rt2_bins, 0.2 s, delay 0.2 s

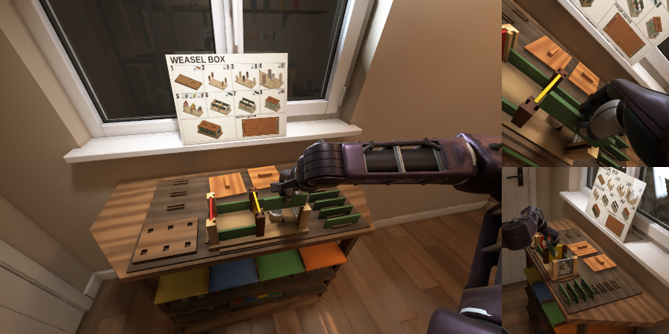R 436 -181 168, 0 0 -100, 100 -6 0, 3, tips 13 31 105, 20 46 106, 6 47 105, -8 36 49, -18 34 45. Base. Head -12 36. Camera 136 -21 511, 79 -17 -59, -21 -98 0

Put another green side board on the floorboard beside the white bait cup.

0 128 128 125 128 128 128 255 128 128 128 128 128 128 128 128 128 128 128 128 128 128 128 128 128 128 128 128
